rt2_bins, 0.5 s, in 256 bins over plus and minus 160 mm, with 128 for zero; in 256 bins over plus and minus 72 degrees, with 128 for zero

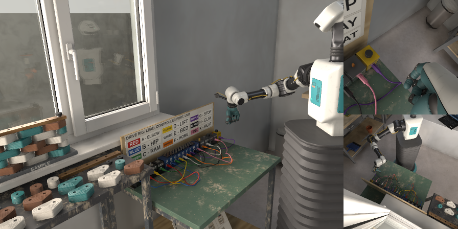R 346 -525 163, 23 23 -94, -43 -85 -32, 30, tips 16 16 107, 16 78 108, 6 44 74, -10 40 66, -21 40 59. Base. Camera 670 1159 783, 2 -95 -30, -100 -1 -4

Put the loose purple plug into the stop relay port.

1 128 128 128 128 128 128 176 128 128 128 128 128 128 128 128 128 128 128 128 128 128 128 128 128 128
